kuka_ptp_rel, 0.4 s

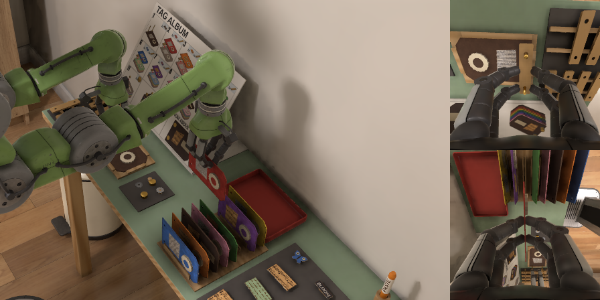R joints -7 8 67 28 133 129 -43, 579 -136 197, 0 0 -100, -100 -7 0, 0, tips 18 -6 146, 18 6 146, -18 6 146, -18 -6 146. L joints 4 6 16 79 44 -125 -45, 502 224 53, 1 0 -100, -8 100 0, 15, tips 18 16 146, 18 -15 146, -18 -15 146, -18 15 146. Torso joints 793. Base. Camera -11 -1001 1239, 43 58 -70, 84 -53 8

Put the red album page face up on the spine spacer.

L: PTP_REL {A1 -0.03, A2 1.44, A3 -3.18, A4 -2.86, A5 -4.12, A6 7.10, A7 -4.09}
L: GRIP(0.5)
L: SET_thumb({thumb_x 0.0, thumb_y 1.1, thumb_z 0.9})
L: SET_index({index_x 0.0, index_y -2.4, index_z 1.1})
L: SET_middle({middle_x 0.0, middle_y -1.8, middle_z 1.4})
L: SET_ring({ring_x 0.0, ring_y 1.9, ring_z 1.4})
